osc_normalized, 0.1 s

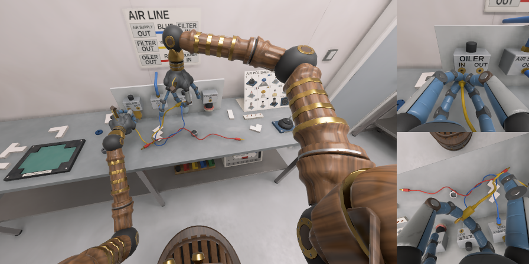R 695 -21 271, 0 0 -100, 86 51 0, 10, tips 0 -13 162, 116 0 177, 0 16 162, -116 0 177. L 834 314 145, 99 2 -17, 13 -70 70, 11, tips 0 12 177, 13 1 178, 0 -19 178, -15 1 178. Base. Camera 116 -13 670, 68 -11 -73, -17 -99 0

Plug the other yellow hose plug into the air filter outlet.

[0.000, 0.000, 0.000, 0.000, 0.000, 0.000, 1.00, 0.000, 0.000, 0.000, 0.000, 0.000, 0.000, 0.000, 0.000, 0.000, 0.000, 0.000, 0.000, 0.014, 0.003, -0.002, 0.000, 0.000, 0.000, 1.00, 0.000, 0.000, 0.000, 0.000, 0.000, 0.000, 0.000, 0.000, 0.000, 0.000, 0.000, 0.000, 0.000, 0.000, 0.000]
